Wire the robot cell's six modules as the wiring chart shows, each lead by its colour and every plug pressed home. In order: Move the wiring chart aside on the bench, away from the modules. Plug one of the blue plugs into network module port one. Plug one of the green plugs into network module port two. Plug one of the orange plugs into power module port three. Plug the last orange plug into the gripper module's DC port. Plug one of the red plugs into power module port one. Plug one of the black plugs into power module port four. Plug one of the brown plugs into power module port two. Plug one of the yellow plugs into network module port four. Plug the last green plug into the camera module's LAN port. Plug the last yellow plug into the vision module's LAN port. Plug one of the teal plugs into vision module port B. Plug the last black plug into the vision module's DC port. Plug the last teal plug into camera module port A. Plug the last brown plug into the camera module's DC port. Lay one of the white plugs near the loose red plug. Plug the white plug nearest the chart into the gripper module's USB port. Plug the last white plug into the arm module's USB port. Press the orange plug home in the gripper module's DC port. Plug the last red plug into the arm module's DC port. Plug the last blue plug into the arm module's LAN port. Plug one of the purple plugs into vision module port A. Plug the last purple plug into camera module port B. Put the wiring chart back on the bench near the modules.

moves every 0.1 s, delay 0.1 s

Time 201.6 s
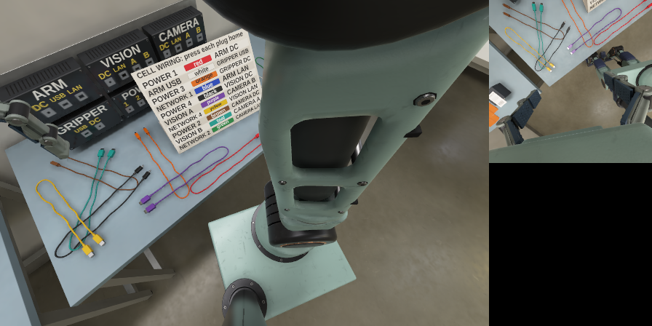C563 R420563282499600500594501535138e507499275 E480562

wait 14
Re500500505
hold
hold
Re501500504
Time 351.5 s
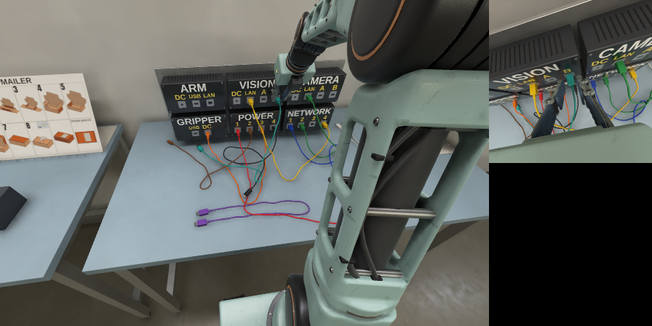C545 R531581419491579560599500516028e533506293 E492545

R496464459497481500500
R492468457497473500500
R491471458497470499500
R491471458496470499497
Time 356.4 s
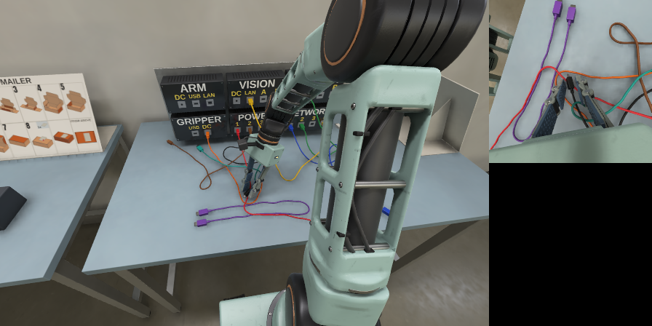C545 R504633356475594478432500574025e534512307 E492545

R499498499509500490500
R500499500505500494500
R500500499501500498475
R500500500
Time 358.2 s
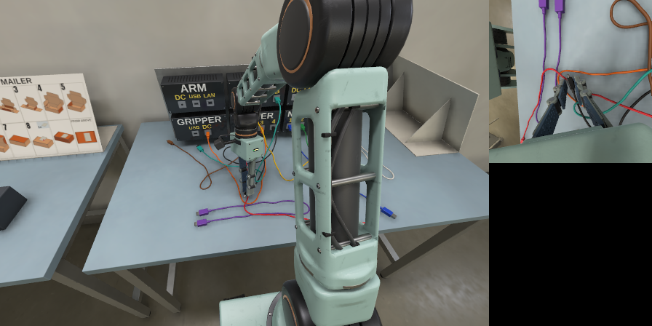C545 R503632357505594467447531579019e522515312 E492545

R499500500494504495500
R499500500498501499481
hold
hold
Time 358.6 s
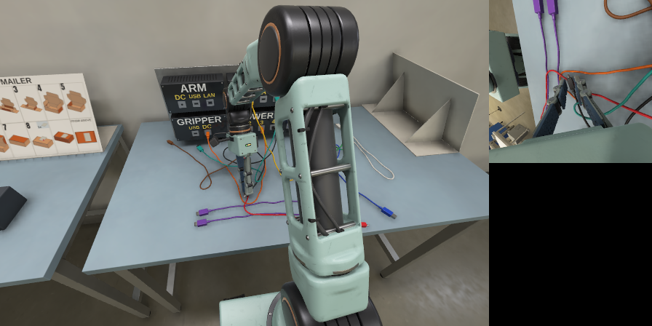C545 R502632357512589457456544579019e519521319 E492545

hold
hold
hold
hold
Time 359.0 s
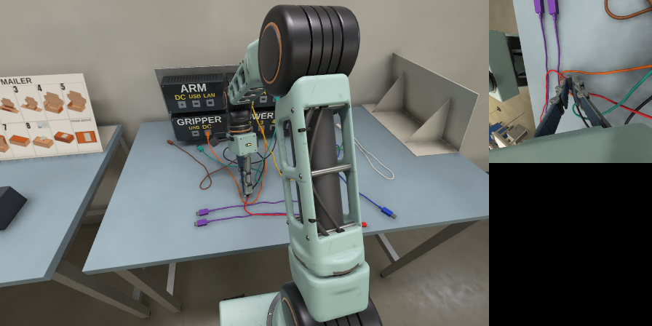C545 R502632357511589457456544579011e519520319 E492545

hold
R498488498
R495474496
R491460495
R489451498500501500500
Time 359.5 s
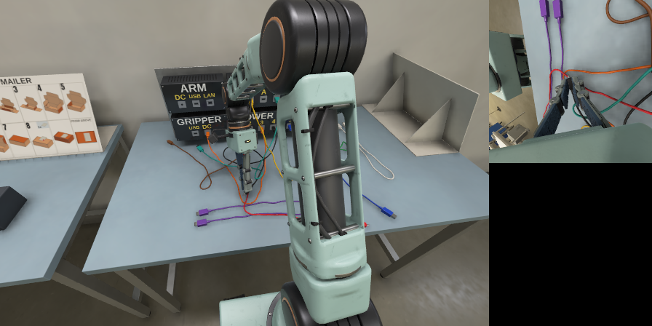C545 R501626356511590457456543579011e519518316 E492545

R489449505500508502500
R490454512500516504500
R494468519502522506500
R497482522503526507500
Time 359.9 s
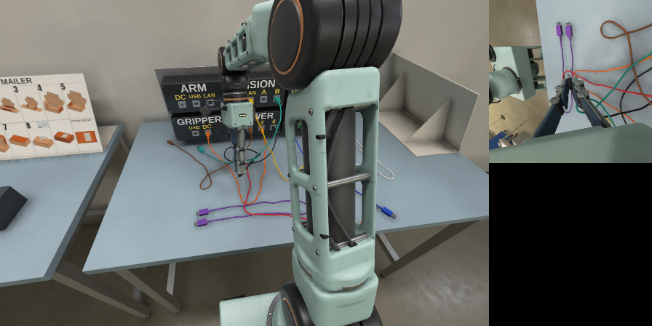C545 R496605358503591458464541584011e521514309 E492545

R499488524504527507500
R499490524505527506500
R499489524506527506500
R499489525507528505500
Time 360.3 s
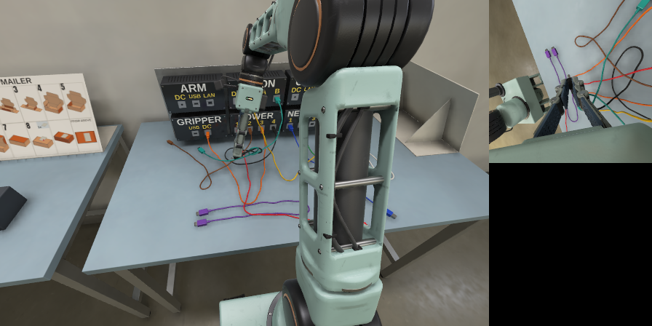C545 R495598368479592467497533594011e526513308 E492545

R499489525508528505500
R500489524508527504500
R500488525508527503500
R499488526509527502500
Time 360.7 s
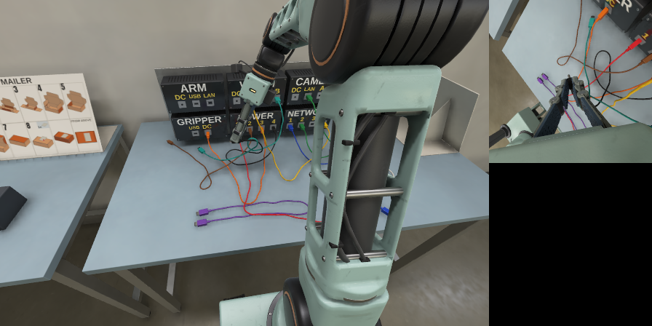C545 R495593379462592490534525591011e529509301 E492545

R499489525509527502500
R500488524509527501500
R501488525509526499500
R500488526510527498500
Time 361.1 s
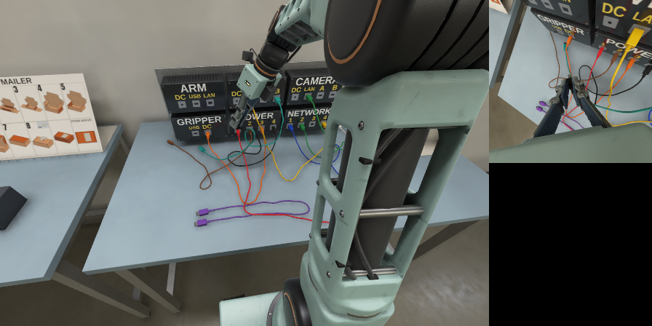C545 R494588390460590518568516572011e529506292 E492545

R500489525510527498500
R501488525509527497500
R502489525508526496500
R500491526508525495500
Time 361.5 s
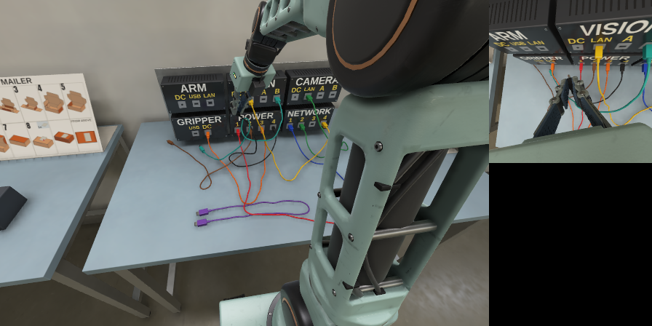C545 R495583401475587544591506540011e527504286 E492545

R499503521506517497500
R498514515503507498500
R500513508501502499500
hold
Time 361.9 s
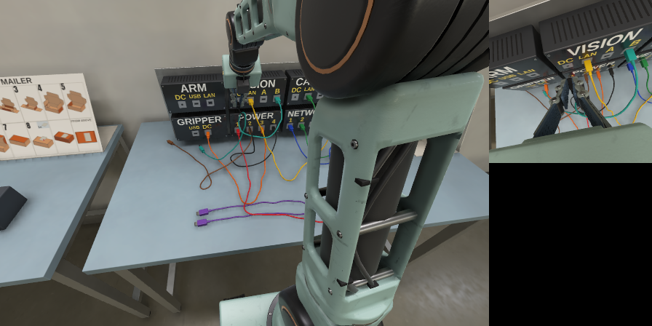C545 R494583410492583555599500515011e523506290 E492545

hold
hold
hold
hold
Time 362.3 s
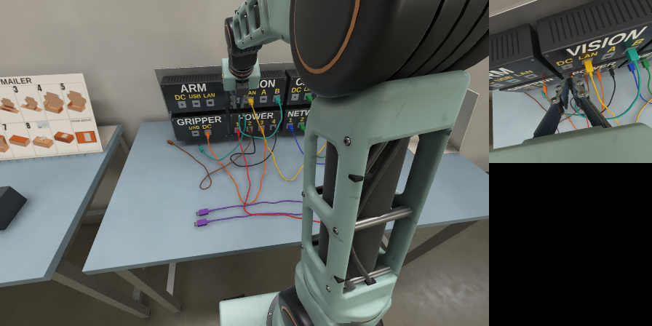C545 R494585411492583555599500515011e522506290 E492545

hold
R499501506500501500500
R498501513
R498501513500501500500
R499500510
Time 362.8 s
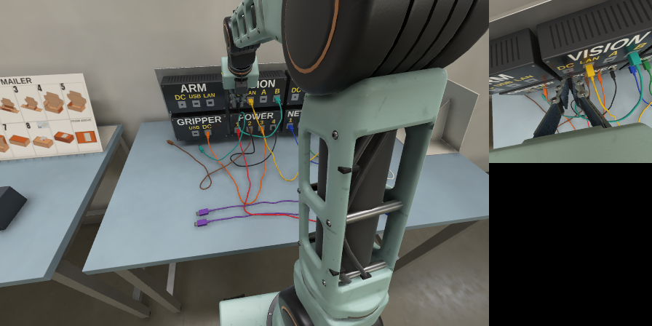C545 R494585414492583555599500514011e521507293 E492545

R499499508
R499500508
hold
hold
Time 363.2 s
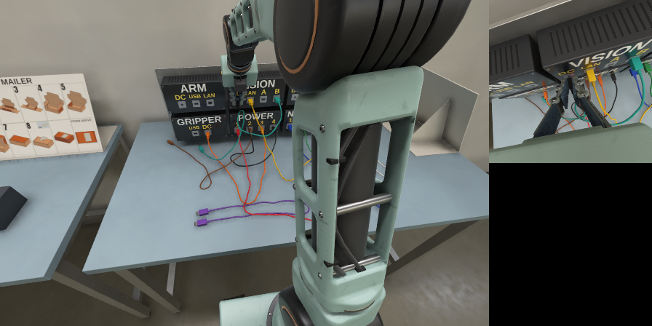C545 R493585417493584555599500514011e520508297 E492545

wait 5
R499500507
R498500510
R498500513
R498500514
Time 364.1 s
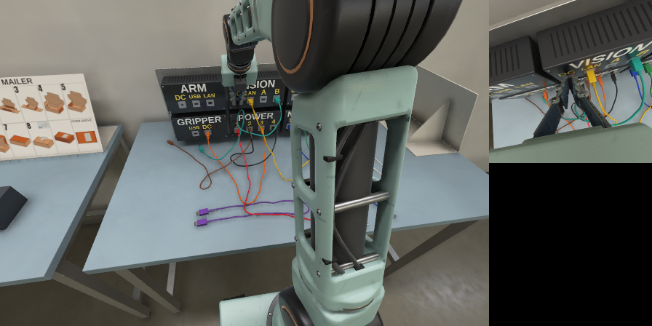C545 R493585418493584554599499514011e520509298 E492545

R499500511
hold
R499500507
R499500504
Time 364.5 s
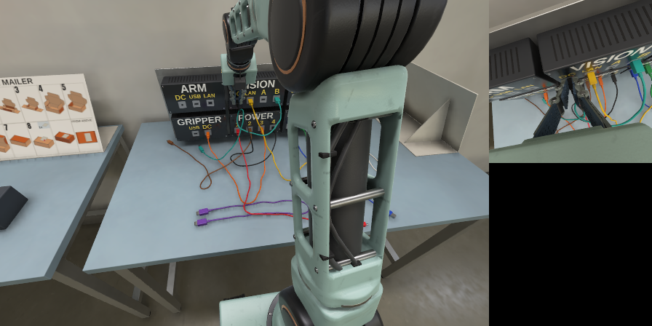C545 R493585419493584553599500514011e519509300 E492545

R500500503
hold
hold
hold
hold
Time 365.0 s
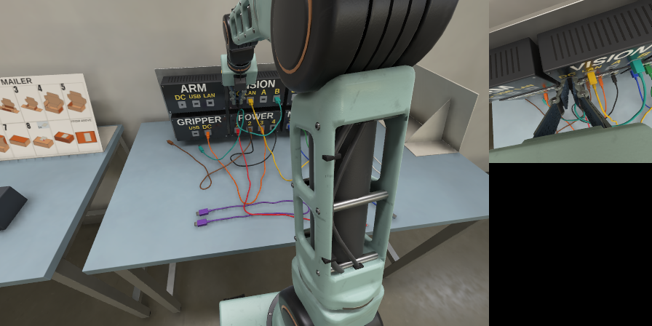C545 R493585419493584554599500514011e520509298 E492545

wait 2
R500500502501500500510
R500498500501500500512
R501491494
R498483487
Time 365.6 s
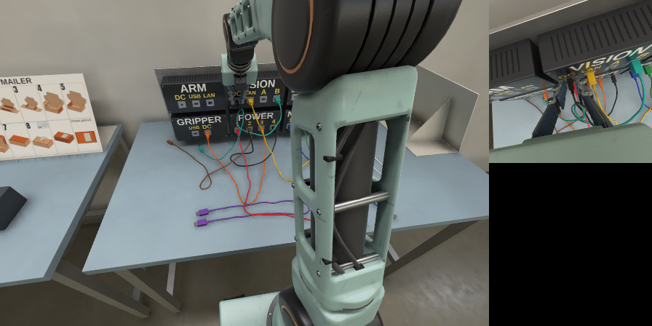C545 R493584418493583555599500514023e520508297 E492545

R486487478501498501500
R470498474502496501504
R457514476503495500500
R450527479503494500500
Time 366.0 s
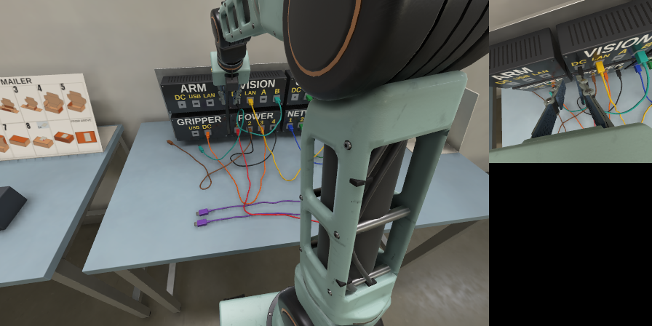C545 R485581409490582557598500518027e521506289 E492545

R448532482502494500500
R450534483502494500503
R461541486502495501500
R474546490501496501500
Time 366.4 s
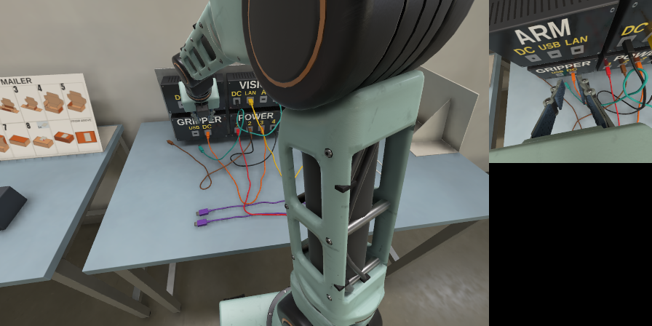C545 R463595401485579559597499526030e516506289 E492545

R487540495
R496530498
R501516499
hold
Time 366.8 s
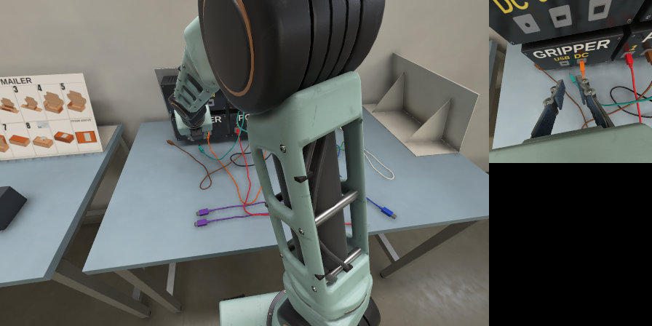C545 R458611398483579559596500528030e508510293 E492545

hold
hold
hold
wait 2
R499502495503504500500
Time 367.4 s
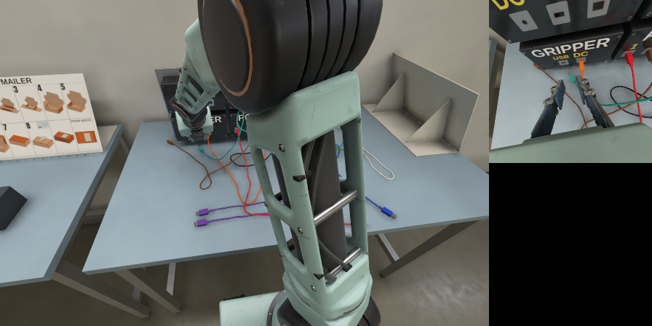C545 R458612398483579559596500529030e508510294 E492545

R498503490506508501500
R497503488506508501500
R499501492505507501500
R500500496
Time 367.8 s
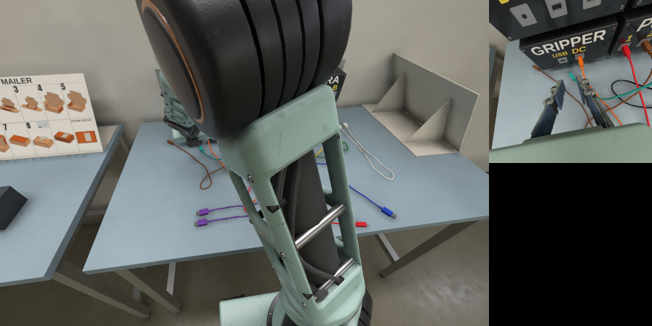C545 R457613395487575565598500519030e501510287 E492545

hold
hold
hold
R499500500501500500500
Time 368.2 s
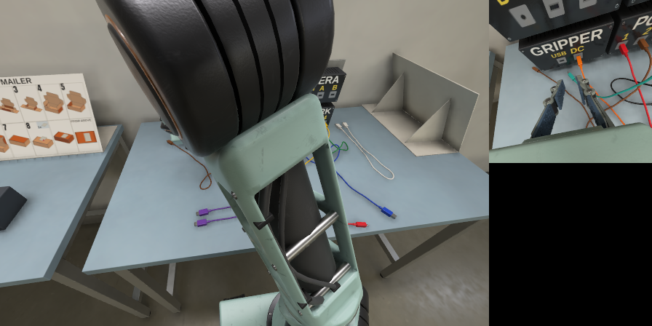C545 R457613394489574567599500517030e498510284 E492545

hold
hold
hold
R499512510500500500504
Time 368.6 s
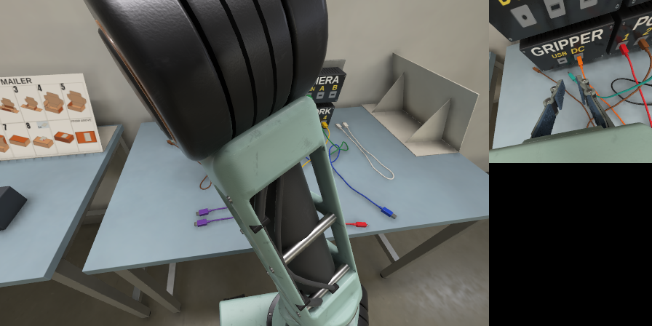C545 R457613394488573567599500517030e497511284 E492545

R496524520500501500510
R494532528
R495532527
R497528519500500500500
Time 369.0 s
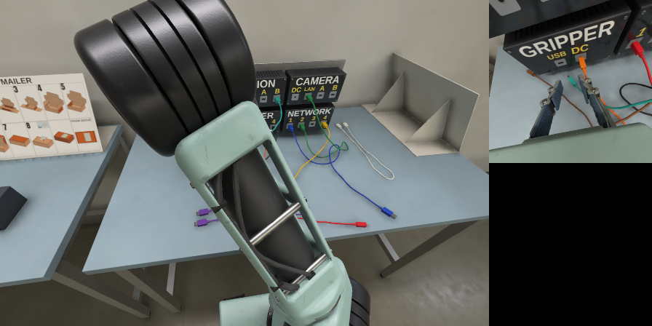C545 R455623403490573567599500516040e489516291 E492545

R498523510
R499519503
R500515501
R500508500
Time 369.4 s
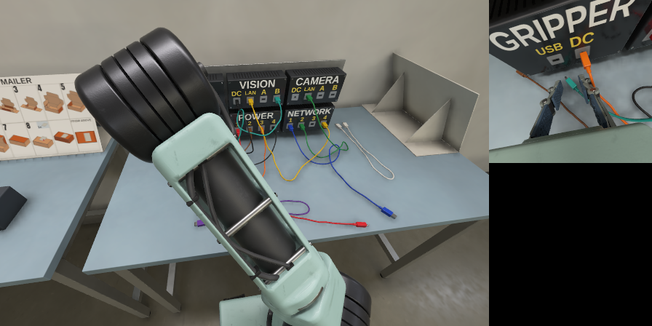C545 R454633407490573567599500516040e481524297 E492545

hold
hold
hold
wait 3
R501502498
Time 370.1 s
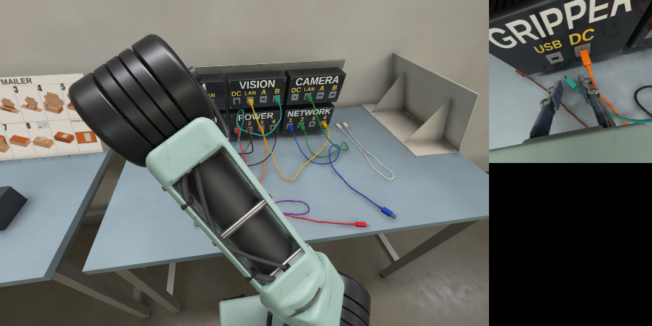C545 R454634407489573568599500516040e479525297 E492545

R502502497
hold
hold
hold
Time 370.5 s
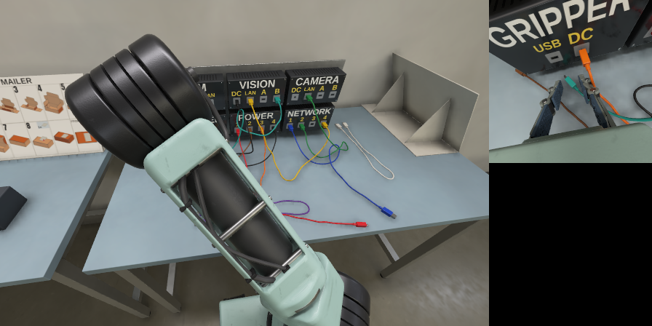C545 R454634407489573568599500516040e479525296 E492545

R501502499499500499460
hold
hold
hold
R501501500
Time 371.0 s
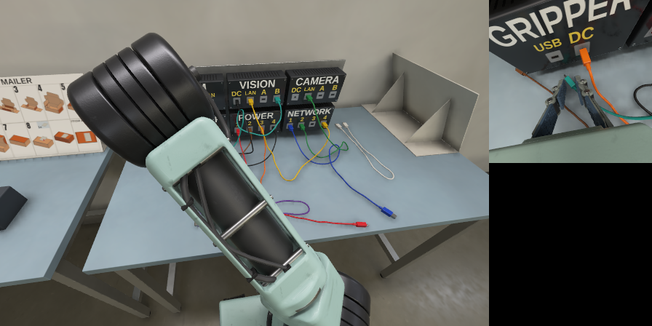C545 R454634407489573567599500516017e480525296 E492545

hold
hold
hold
hold
R501491491
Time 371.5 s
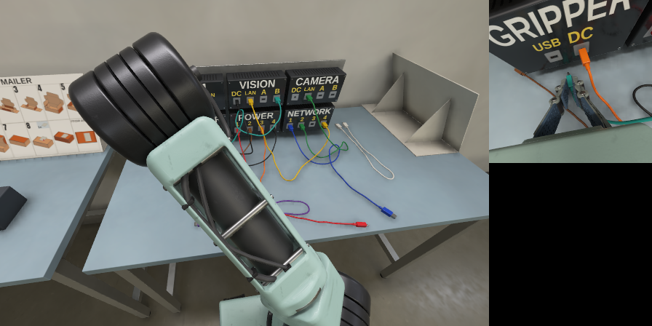C545 R455634406489573567599500516011e480525296 E492545

R501479482
R497464476
R497455475
R501449472
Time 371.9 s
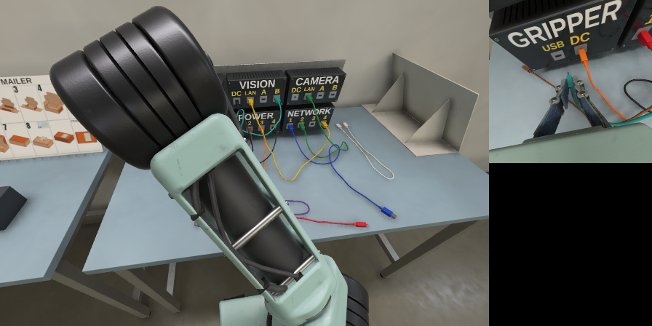C545 R455625400489573567599500516011e485518289 E492545

R508447470
R521450469500501500500
R532456469
R537460469
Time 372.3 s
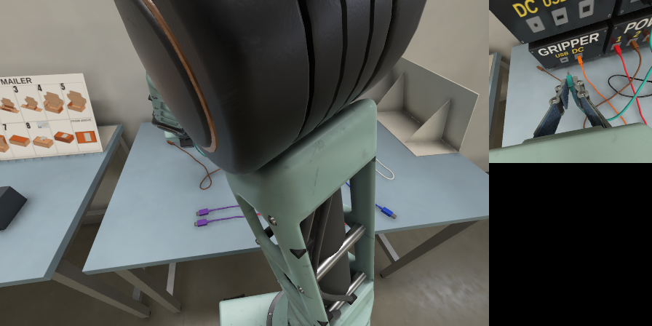C545 R459603387489573568599500516011e507506277 E492545

R540461470
R545464472
R550469475
R556477479
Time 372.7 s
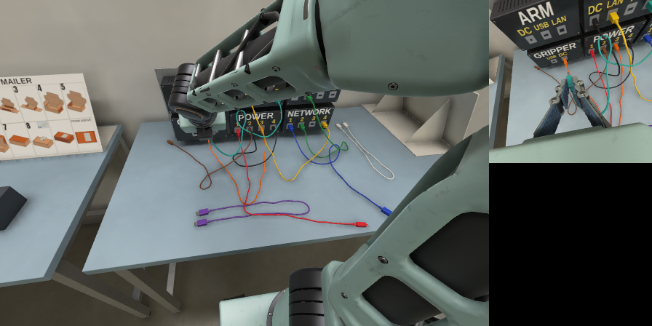C545 R476586374489573568599501516011e542502269 E492545

R559486484
R562492488e559526477
R563496491e554530476
R564498492e549534473
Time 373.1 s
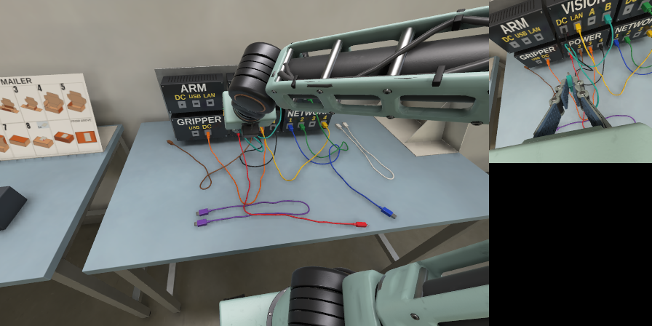C545 R502579366489573568599501516011e572512260 E492545

R563498492e543536472
R561499495e536535474
R558500498e529533477
R554501501e522529481
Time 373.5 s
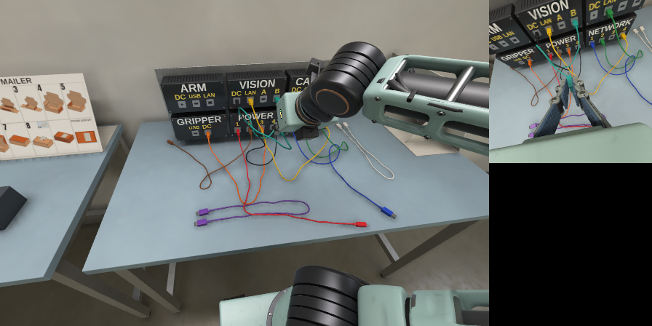C545 R529579364489573567599501516011e593528249 E492545

R551501502e518526484
R548502504e515524488
R546502505e512521491
R544503506e511519493
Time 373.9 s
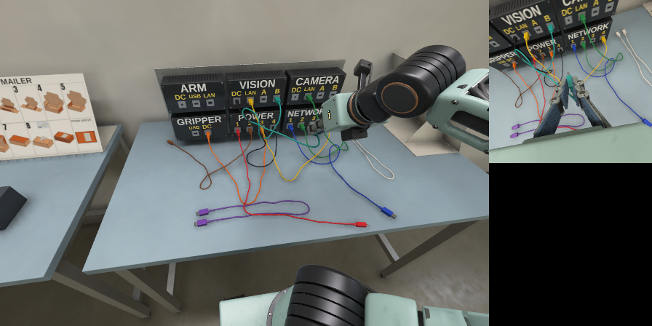C545 R552580365489573567599501516011e602541242 E492545

R544503506e510518495
R544503506e510518496
R542502507500501500500e509516499
R541501514499501506500e513519509
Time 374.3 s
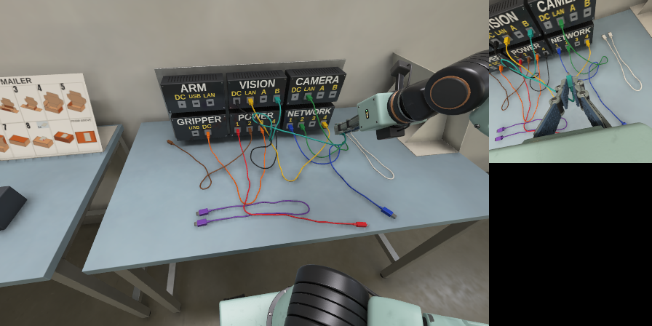C545 R571581367489573567599501515011e607550240 E492545

R535502521498500513500e513515518
R519501527497500520500e511509525
R503498530496501525500e510506531
R496497531496501527500e509507534
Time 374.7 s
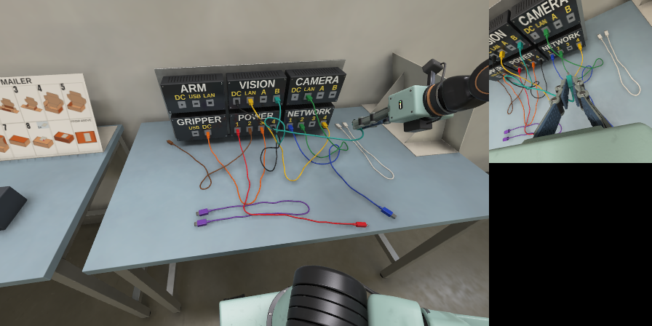C545 R585582376475572565597520515011e613557247 E492545

R495497531496500528500e507508533
R495497531497500528500e506509533
R495497532497501528500e505509533
R495497532496501528500e503509534
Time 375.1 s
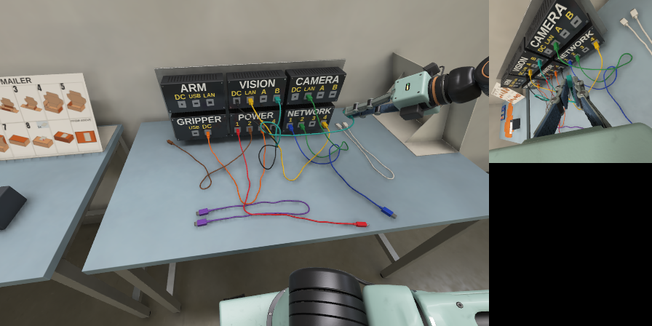C545 R583581390446560559579559512011e616560263 E492545

R495497532496500528500e501509534
R495497531497500528500e500511534
R495497531496501528500e499513534
R496497532496501529500e498516535
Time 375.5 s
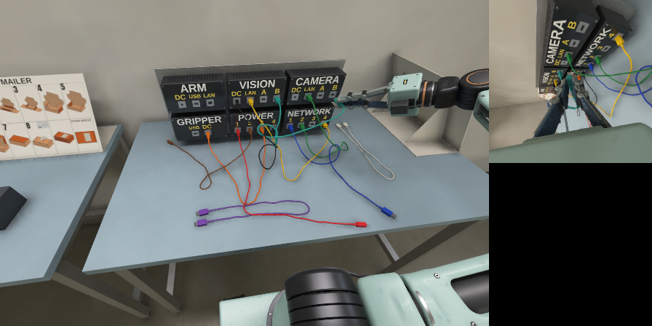C545 R580580404425536555547588507011e616564279 E492545

R496498531497500528500e496516534
R496509528497500523500e496520530
R496520525498501517500e497522526
R498525517499501510500e497516517
